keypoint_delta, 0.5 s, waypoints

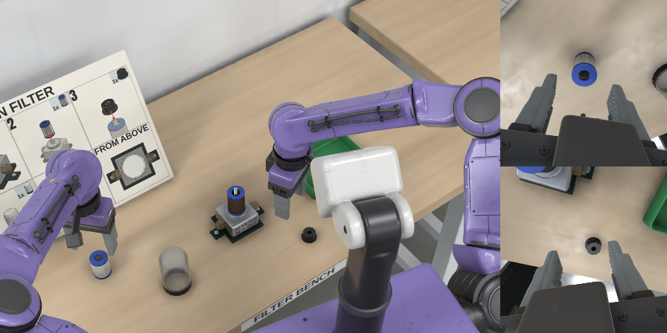R 58 1190 954, 0 100 0, 48 0 88, 56. L -318 1203 864, 0 100 0, 98 0 -19, 62. Base. Camera 1300, -1 75 66, 100 2 0

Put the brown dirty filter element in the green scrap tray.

R415473522513500494487501505 L499500500501500501501500500 B500500500
